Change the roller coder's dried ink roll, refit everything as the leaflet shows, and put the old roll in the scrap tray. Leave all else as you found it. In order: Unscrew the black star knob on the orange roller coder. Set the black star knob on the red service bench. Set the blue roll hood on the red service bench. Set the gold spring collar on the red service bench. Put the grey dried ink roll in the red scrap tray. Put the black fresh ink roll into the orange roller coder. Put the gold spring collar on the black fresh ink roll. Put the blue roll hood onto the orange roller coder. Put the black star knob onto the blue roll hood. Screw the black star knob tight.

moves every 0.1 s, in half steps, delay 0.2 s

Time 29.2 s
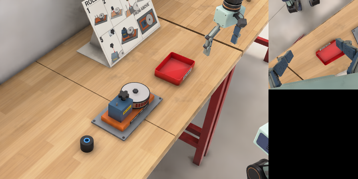C542 R595714545500600502418502442138e647606484

hold
R491498508503498503500
R477496519505496506500
R458492534510492510500
R440488548514490515500
R432486556516488518500
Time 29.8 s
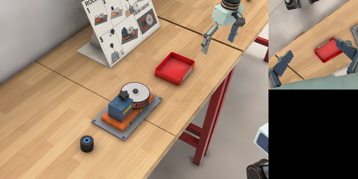C542 R589712550495600507421500439138e646606485

R432486559516486518500
R430486560518486519500
R430486557518488519500
R432486556518488519500
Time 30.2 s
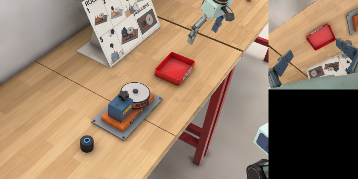C542 R573709563481596518428498431138e641608490

R430484557518488519500
R429484558518488519500
R429484558518486519500
R430486557518486519500
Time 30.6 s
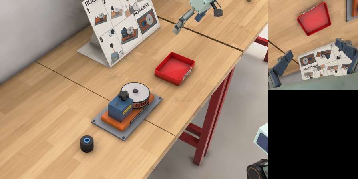C542 R560706574468591526434498425138e637611496

R429486558518488522500
R432486559516488520500
R433486557518488519500
R439486549516488518500
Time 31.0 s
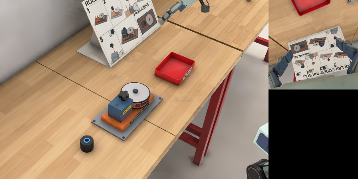C542 R544703587453582532442499419138e633615504

R452488537512492513500
R472492523508496509500
R488496508
hold
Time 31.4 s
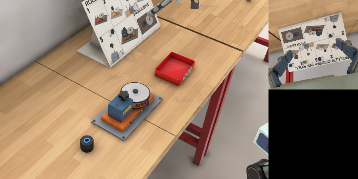C542 R534701595444575536447501415138e631620511

hold
hold
B500502502
B500505506
B501511511
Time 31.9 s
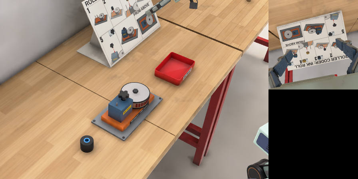C542 R533701595443574536447501415138e631620511

B501517516
B501522521
B501525526
B502529530
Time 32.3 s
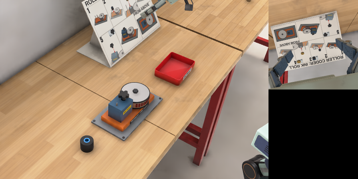C542 R524701587442574534451501413138e623620506

B502532533
B501535535
B501536536
B502536536
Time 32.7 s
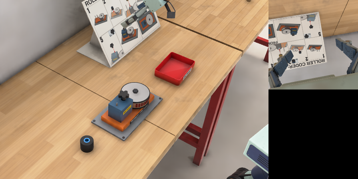C542 R498701563439574527460501408138e608620494

B502535536
B501534535
B501532532
B501529529
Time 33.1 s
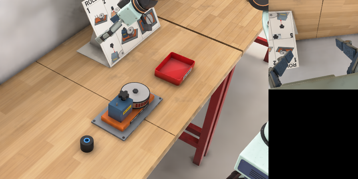C542 R478701538436574522469501405138e592620478

B501525526
B501521521
B501516516
B501511511
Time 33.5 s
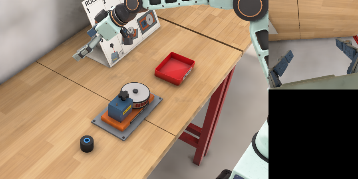C542 R461701513435574516478501402138e581620466

B501505506
hold
hold
hold
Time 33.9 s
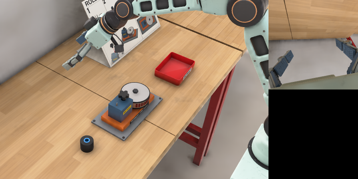C542 R457701507434574514480501402138e578620462

hold
E497502
E481512
E458527
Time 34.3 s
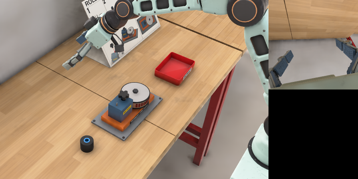C542 R457701507434574514480501402138e579620463

E442538
E447535
hold
hold
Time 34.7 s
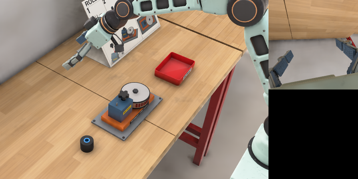C542 R457701507434574514480501402138e579620463

hold
hold
hold
hold
hold
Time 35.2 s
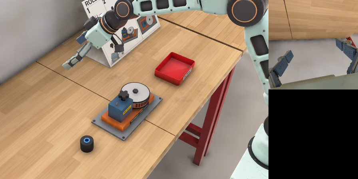C542 R457701507434574514480501402138e579620463

R508504497501498494500
R516508495500494487500
R524510492500490480500
R532516489499488476500
R534516485499486473500
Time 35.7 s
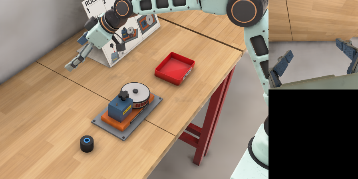C542 R460702506440579512485503401138e578620462

R533514487499486473500
R533516487501486472500
R535518486501486472500
R535516486499488473500
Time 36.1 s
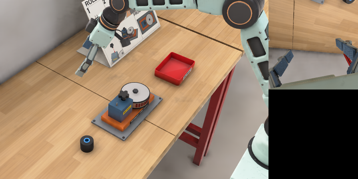C542 R468706503457590506496505400138e575622462

R536514488498488471500
R533514487500486470500
R532516486501486472500
R535516486499488473500
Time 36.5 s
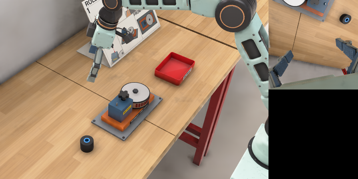C542 R476709500476597503507505400138e570625462

R535514486499488473500
R527514489500488477500
R518510491501492484500
R510504497
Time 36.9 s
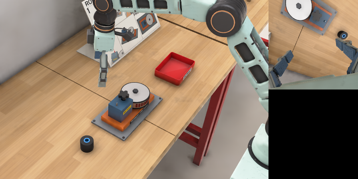C542 R483712497495600502517503402138e565629462

R504502499
R501500502499500498500
R500500500
hold
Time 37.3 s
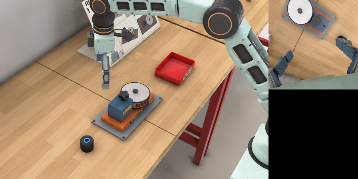C542 R484713497498600502519502402138e564629462

R502500499500498500460
R508504497500494500460
R518510494500486500460
R531514491500478500460
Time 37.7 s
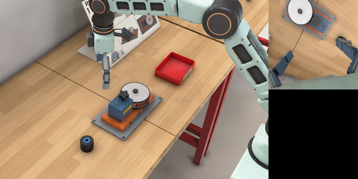C542 R485713497499600501521502402132e565629462

R538518491500472500460
R542520489500470500468
R542522489500470500500
R542520489500470500500
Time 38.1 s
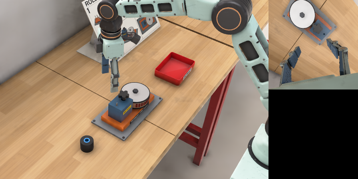C542 R493717495498600501540502408077e571624461

R540520490499472498500
R533516490499476498500
R525512493500482500500
R513506498
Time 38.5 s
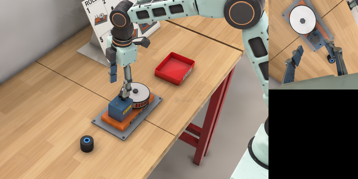C542 R501722492498600501560502420075e577620461

R504502499
hold
hold
R500508500500500500482
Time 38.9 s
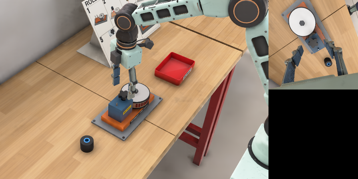C542 R503722492498600501561502421075e579619460

R500518500
R501530502
R501536502499500498500
R501532502
